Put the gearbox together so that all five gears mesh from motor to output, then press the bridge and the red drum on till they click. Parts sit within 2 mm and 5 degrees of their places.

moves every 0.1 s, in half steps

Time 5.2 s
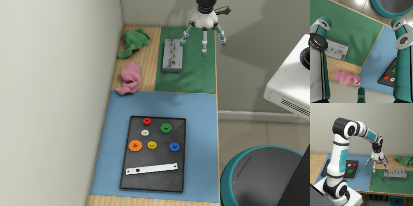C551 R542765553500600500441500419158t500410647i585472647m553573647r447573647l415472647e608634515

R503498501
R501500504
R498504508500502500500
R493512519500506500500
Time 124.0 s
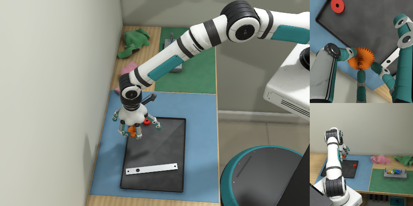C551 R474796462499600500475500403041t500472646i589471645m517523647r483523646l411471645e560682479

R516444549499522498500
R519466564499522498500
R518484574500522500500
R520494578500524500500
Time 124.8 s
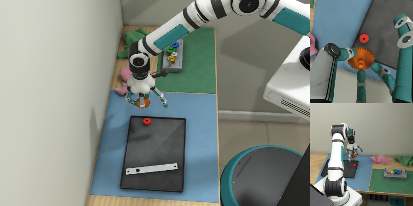C551 R481789493500600500444500417041t500472646i589471645m517523647r483523646l411471645e565669494

R520496573500524500500
R522496574500522500500
R523494576500522500500
R523496576502524499500
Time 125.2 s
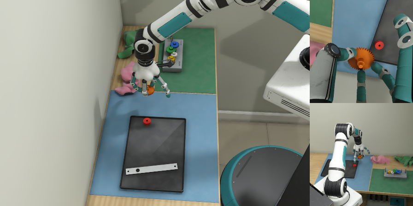C551 R485789507500600500432500427041t500472646i589471645m517523647r483523646l411471645e567666501

R521498575502524499500
R521498575500522500500
R522496577500522500500
R523494576500524500500
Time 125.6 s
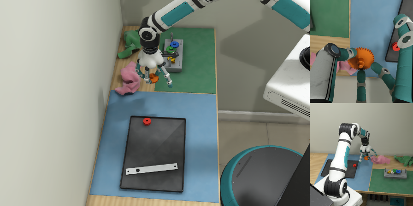C551 R489789524500600500420500440041t500472646i589471645m517523647r483523646l411471645e569664509

R522496574500524500500
R522496574500522500500
R522498574502522499500
R523498576503524501500
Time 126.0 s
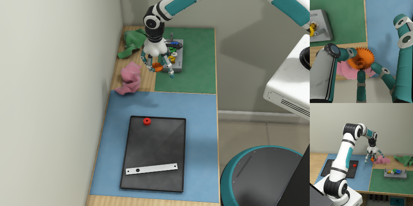C551 R493789540501600500411500455041t500472646i589471645m517523647r483523646l411471645e571664517

R523496576501524502500
R525496577500522500500
R523496578500522500500
R523498578500524500500
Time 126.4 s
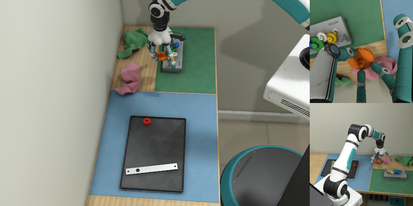C551 R499789558500600500404500473041t500472646i589471645m517523647r483523646l411471645e573665525

R520496578500524500500
R520496578500522500500
R522496577500522500500
R523496576502524499500
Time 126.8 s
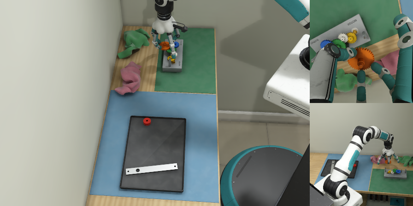C551 R502788573500600499401500488041t500472646i589471645m517523647r483523646l411471645e575667533

R523496576503524501500
R523496576501520502500
R523496576500518500500
R521498575500512500500
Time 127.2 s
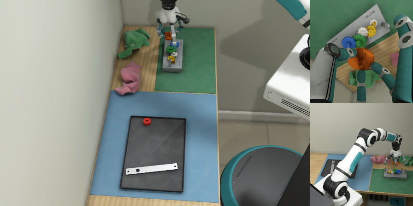C551 R507788592500600500400500505041t500472646i589471645m517523647r483523646l411471645e578671540

R522504574
R521510561
R515518541
R507520522
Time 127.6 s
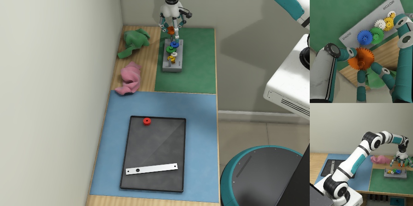C551 R510790602500600499400500506041t500472646i589471645m517523647r483523646l411471645e579677547

R506518508
R501508502
R502502499
hold
hold
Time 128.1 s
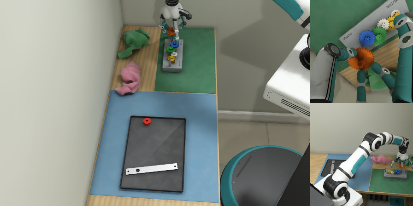C551 R511793604500600500400500506041t500472646i589471645m517523647r483523646l411471645e579679548

R503500501
R503504501500502500500
R500510500
R499512498
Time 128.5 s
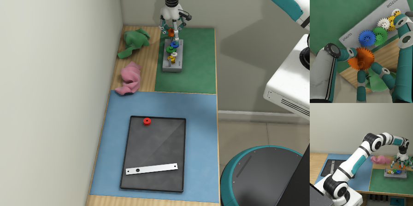C551 R510795604500600500400500507041t500472646i589471645m517523647r483523646l411471645e578680548

R499518498
R499522498
R502520499
R502514499501502502500
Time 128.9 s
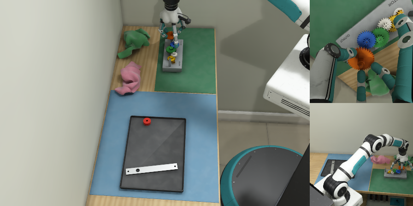C551 R510799603500600500400500507041t500472646i589471645m517523647r483523646l411471645e577683548

R502510499
R502506499
hold
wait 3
R504498499
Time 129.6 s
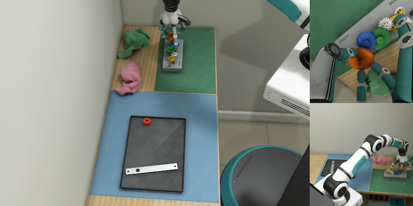C551 R510801603500600500400500508041t500472646i589471645m517523647r483523646l411471645e577684549

R506500501
R506500501500498500500
R503500501
hold
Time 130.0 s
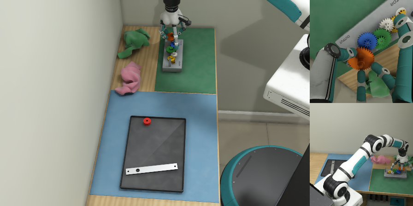C551 R510801604500600500400500507041t500472646i589471645m517523647r483523646l411471645e577684549

R502500499
hold
R503500501
R503500501
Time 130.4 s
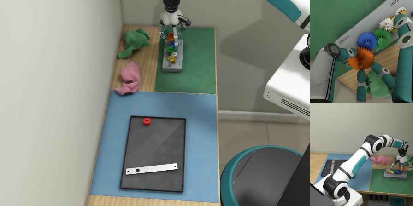C551 R510802603500600500400500507041t500472646i589471645m517523647r483523646l411471645e577684549

R503500501
R503500501
R503502501
hold
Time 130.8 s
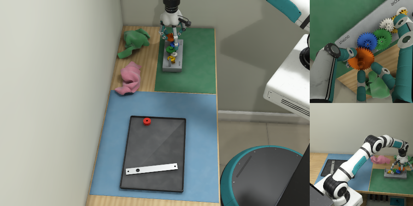C551 R510803604500600500400500507041t500472646i589471645m517523647r483523646l411471645e577684549

R502500499
R503500498
R504500499
R503500501
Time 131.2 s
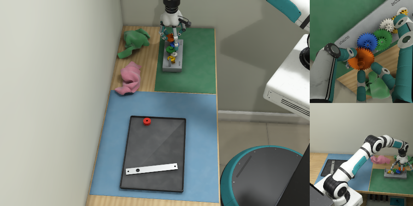C551 R510803603500600500400500507041t500472646i589471645m517523647r483524646l411471645e577685549

hold
R503500501
R503500501
hold
R502500499
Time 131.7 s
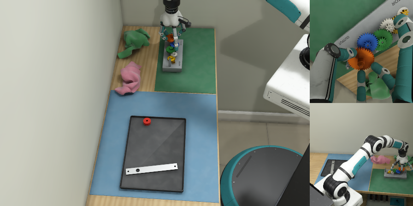C551 R510803603500600500400500507041t500472646i589471645m517523647r483524646l411471645e577685549

R502502499
hold
R503500501
R503500501
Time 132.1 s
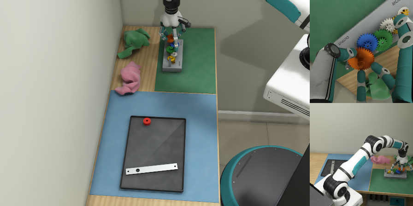C551 R510804603500600500400500507041t500472646i589471645m517523647r483523646l411471645e576685549

hold
R503500501
R503502501
hold
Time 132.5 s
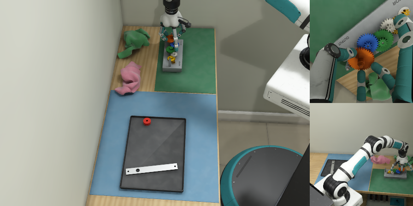C551 R510805603500600500400500507041t500472646i589471645m517523647r483524646l411471645e576686549

hold
R503500501
hold
R503500501
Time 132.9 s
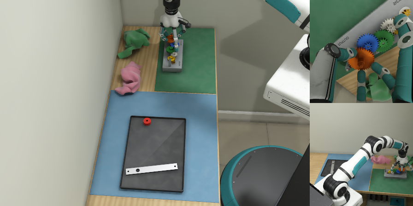C551 R510805604500600500400500507041t500472646i589471645m517523647r483524646l411471645e576686549

R502500499
hold
R502500499
hold
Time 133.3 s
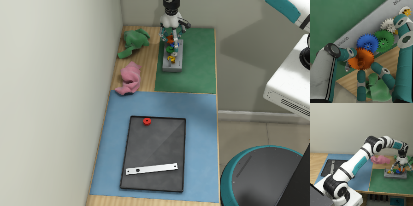C551 R510805603500600500400500507041t500472646i589471645m517523647r483523646l411471645e576686549

R503500501
hold
R503502501
hold
R503498501
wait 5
Rt500510496l499499500
Rt500506498i507498497m496495498r504495498l493498497
Rt500500499i516495491m499500499r500499499l486495492
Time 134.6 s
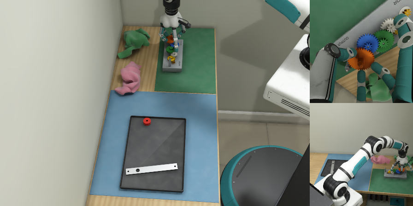C551 R510805604500600500400500507041t500472646i590470644m517523647r483523646l410471644e576687549

Rt500496500i519494488m502503500r498502500l482494489
Ri517495488r498503500
R503498498t500496501i511497491l489497491
Rl494498494
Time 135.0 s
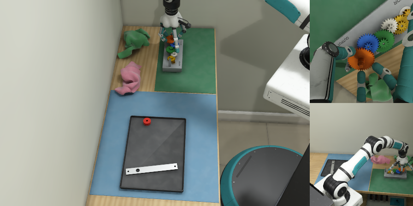C551 R510806604500600500400500507047t500469646i611464631m519525647r481526646l392465633e576686549

hold
Ri502499498
R503498501
R503496501
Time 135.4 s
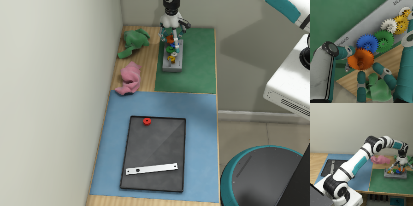C551 R510805603500600500400500507048t500468647i611464631m519526647r481526646l388464629e576686549

Ri501500499
hold
hold
R503490501
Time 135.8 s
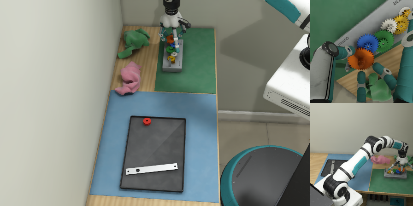C551 R510805603500600500400500507049t500468647i612464630m519526647r481526646l388463629e576686549

R503480501
R503464501
R503450498
R501436483i502499498
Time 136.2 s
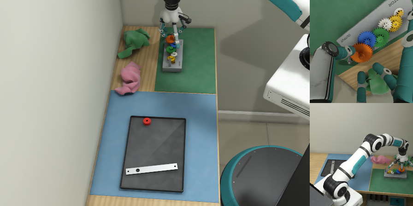C551 R510797603500600500400500507049t500468647i612464631m519526647r481526646l388463629e578682548

R497434463
R494454440500492500500
R490482420500482500500i500500499
R489498411500476500500
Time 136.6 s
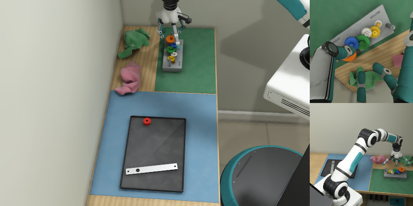C551 R508789591500600500400500500049t500468647i613463629m519526647r481526646l387463629e578671541

R492502412498474501500t500503500m499499500r501499500
R494504411497472499500t500506500m497496500r503496500
R494504411499472498500t500509500m495493500r505493500
R495502412500472500500t500511500m493491500r506491500
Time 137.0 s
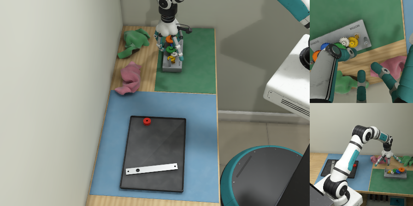C551 R506791570500600500403500478037t500475647i612464629m516522647r484522647l387463629e577665532

R496502414500472500500t500506500m497496500r506492500
R493502413498472501500t500505500m496495500r503496500
R492502412498472501500t500502499m499498499r501499499
R492502412500472500500t500506497i500500501m497495498r502497498l501500501
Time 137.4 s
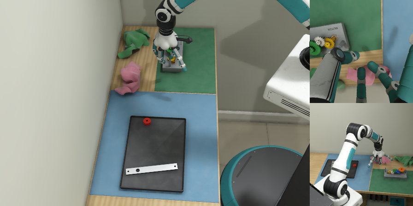C551 R504791553499600500408500460024t500481647i612464629m512517647r488517647l387463629e575661523

R494502411500472500500t500501500m499499500r500499500l499500500
R495504412498472501500t500503499m498498499r502498499l501500501
R495504412498472501500t500505498i495501504m497496498r503496498l504501504
R495506412499472498500t500499501i499500500m500500501r500500501l501500500
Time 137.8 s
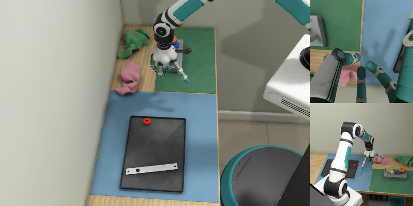C551 R502793531500600500421500439015t500486645i611464631m510513645r490514645l389464631e574659514

R490506413500472500500i501500499m501501501l499500499
R490506413500472500500
R492504415498472501500
R492502415498472501500t500499500
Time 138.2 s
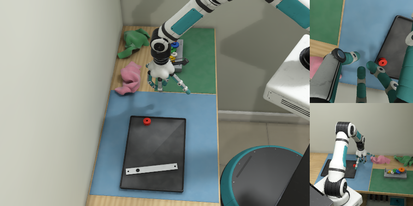C551 R499794512500600500435500424021t500482647i613464629m511515647r489515647l387463629e572660505

R493500413500472500500
R493500413500472500500
R493502413498472501500
R495502412498472501500
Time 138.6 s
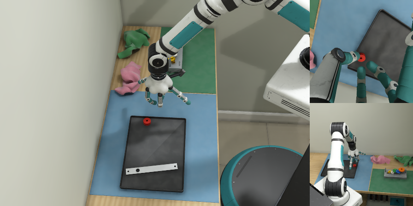C551 R497795493500600500453500412021t500482647i613464629m511515647r489515647l387463629e570661496

R495502412500472500500
R495502412500472500500
R494502411498472501500
R494500411498472501500
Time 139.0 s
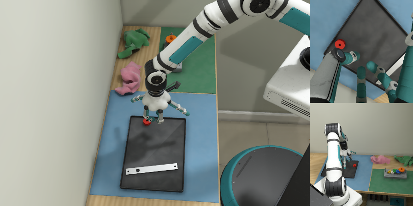C551 R495796473500600500473500404021t500482647i613464629m511515647r489515647l387463629e569663486

R496502414500472500500
R493502413500472500500
R492502412498472501500
R494502411498470501500
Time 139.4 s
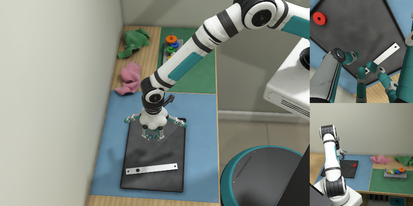C551 R493797457500600500491500400021t500482647i613464629m511515647r489515647l387463629e568667476

R492502412498472501500
R492506412500476500500
R491516417500480500500
R494540437498488501500
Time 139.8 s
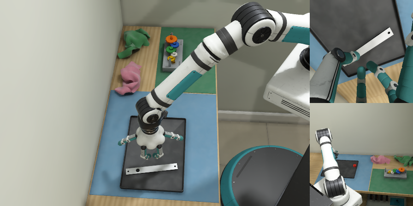C551 R490800436500600501511501401021t500482647i613464629m511515647r489515647l387463629e567675467

R495562460498496501500
R500564481
R501554494
R503536501
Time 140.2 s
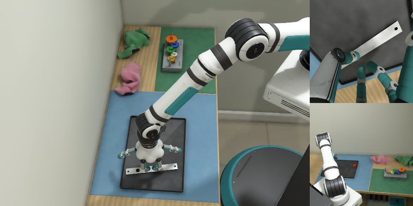C551 R489813432500600500512500401021t500482647i613464629m511515647r489515647l387463629e564686463

R504520502
R503506501
R503500501
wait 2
R503500501
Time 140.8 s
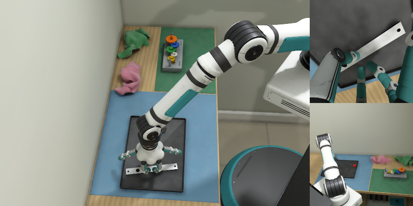C551 R489815432500600500512500401021t500482647i613464629m511515647r489515647l387463629e563688463

R504502499
R506506501500498500500
R506508501
R506508501
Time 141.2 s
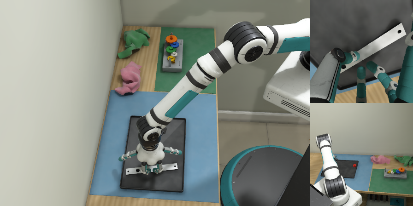C551 R490817432500600500513500401021t500482647i613464629m511515647r489515647l387463629e563689463

R506508501
R503508501
R501506502
R503504501
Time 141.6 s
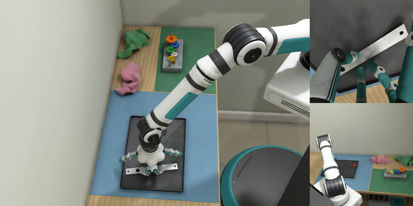C551 R490819432500600500513500401021t500482647i613464629m511515647r489515647l387463629e562690463

R504504502
hold
hold
R503498501
R503500501
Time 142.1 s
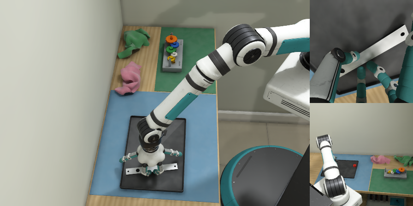C551 R490820432500600500513500401021t500482647i613464629m511515647r489515647l387463629e562691463

hold
R503500501
hold
hold
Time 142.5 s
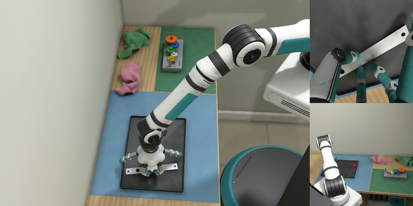C551 R490821432500600500513500401021t500482647i613464629m511515647r489515647l387463629e562691463

R503498501
R503500501
hold
R503500501
hold
R503502501
hold
R503496501
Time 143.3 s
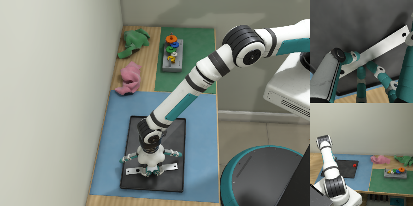C551 R490821432500600500513500401021t500482646i613464629m511515646r489515647l387463629e562692463

hold
R503498501
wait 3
Rt500501500m499499500r501499500
Rt500505500m497496500r503496500
hold
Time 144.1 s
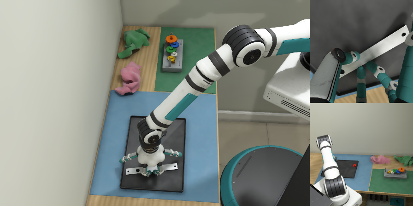C551 R490821432500600500513500401021t500482647i613464629m511515647r489515647l387463629e562691463

Rt500506500m498498500r503495500
Rt500506499m500500499r501498499
R504500502t500502499m498497498r502496498
Rt500506496i497501502m496493496r505493495l502501502
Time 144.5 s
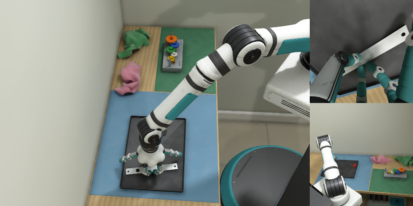C551 R490820432500600500513500401017t500486648i613464629m510515647r490514648l387463629e562691463

Rt500510493i494502505m493489494r507489493l505502505
Rt500513492i494502505m492488493r508488492l506502505
Ri494502505l506502505
Rt500513493i494502505l506502505
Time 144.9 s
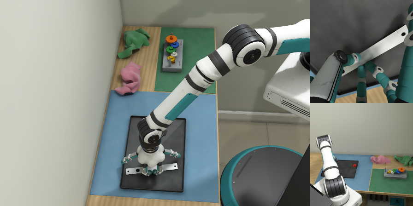C551 R490820432500600500513500401016t500485647i607466634m509514647r491514648l393466634e562691463

Ri494502505l506502505
Ri494502504l506502504
Ri493502504l506502504
Ri493502504l507502504
